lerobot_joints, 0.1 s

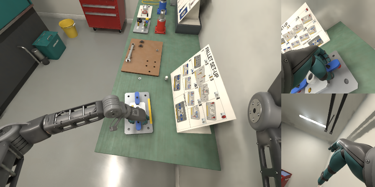R joints 86 12 -16 97 16 -72 24, 605 -151 1692, 90 23 -37, 38 -1 92, 96, tips 15 -12 123, 21 106 124, 4 106 125, -13 107 122. L joints 49 44 -72 114 69 -55 -18, 413 40 956, 1 1 -100, -17 98 1, 41, tips 15 -19 124, 24 -75 126, 7 -75 125, -10 -41 62. Torso joints 450. Base. Head 6 60. Camera 226 7 1597, 49 5 -87, 11 -99 0
{"right_j1.pos": 85.8, "right_j2.pos": 12.2, "right_j3.pos": -16.2, "right_j4.pos": 97.2, "right_j5.pos": 16.0, "right_j6.pos": -72.1, "right_j7.pos": 23.6, "right_grip.pos": 100, "right_thumb_x.pos": 14.9, "right_thumb_y.pos": -12.0, "right_thumb_z.pos": 123.1, "right_index_x.pos": 21.1, "right_index_y.pos": 105.7, "right_index_z.pos": 124.2, "right_middle_x.pos": 4.0, "right_middle_y.pos": 106.4, "right_middle_z.pos": 125.3, "right_ring_x.pos": -12.5, "right_ring_y.pos": 106.7, "right_ring_z.pos": 121.6, "left_j1.pos": 48.7, "left_j2.pos": 44.0, "left_j3.pos": -71.8, "left_j4.pos": 114.4, "left_j5.pos": 68.7, "left_j6.pos": -55.4, "left_j7.pos": -17.7, "left_grip.pos": 43, "left_thumb_x.pos": 15.0, "left_thumb_y.pos": -18.9, "left_thumb_z.pos": 124.4, "left_index_x.pos": 24.1, "left_index_y.pos": -74.6, "left_index_z.pos": 125.6, "left_middle_x.pos": 6.7, "left_middle_y.pos": -74.9, "left_middle_z.pos": 125.2, "left_ring_x.pos": -10.0, "left_ring_y.pos": -41.4, "left_ring_z.pos": 61.7, "t1.pos": 450.0, "forward.pos": 0.0, "left.pos": 0.0, "turn_left.pos": 0.0, "pan.pos": 6.3, "tilt.pos": 60.2}

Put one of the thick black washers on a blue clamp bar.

{"right_j1.pos": 85.8, "right_j2.pos": 12.2, "right_j3.pos": -16.2, "right_j4.pos": 97.2, "right_j5.pos": 16.0, "right_j6.pos": -72.1, "right_j7.pos": 23.6, "right_grip.pos": 100, "right_thumb_x.pos": 14.9, "right_thumb_y.pos": -12.0, "right_thumb_z.pos": 123.1, "right_index_x.pos": 21.1, "right_index_y.pos": 105.6, "right_index_z.pos": 124.3, "right_middle_x.pos": 3.9, "right_middle_y.pos": 106.3, "right_middle_z.pos": 125.3, "right_ring_x.pos": -12.6, "right_ring_y.pos": 106.7, "right_ring_z.pos": 121.6, "left_j1.pos": 49.4, "left_j2.pos": 44.2, "left_j3.pos": -71.4, "left_j4.pos": 115.2, "left_j5.pos": 69.3, "left_j6.pos": -56.2, "left_j7.pos": -17.2, "left_grip.pos": 43, "left_thumb_x.pos": 14.6, "left_thumb_y.pos": -18.0, "left_thumb_z.pos": 124.5, "left_index_x.pos": 23.4, "left_index_y.pos": -74.6, "left_index_z.pos": 125.7, "left_middle_x.pos": 6.6, "left_middle_y.pos": -75.2, "left_middle_z.pos": 125.3, "left_ring_x.pos": -10.0, "left_ring_y.pos": -40.8, "left_ring_z.pos": 65.1, "t1.pos": 450.0, "forward.pos": 0.0, "left.pos": 0.0, "turn_left.pos": 0.0, "pan.pos": 6.3, "tilt.pos": 60.2}
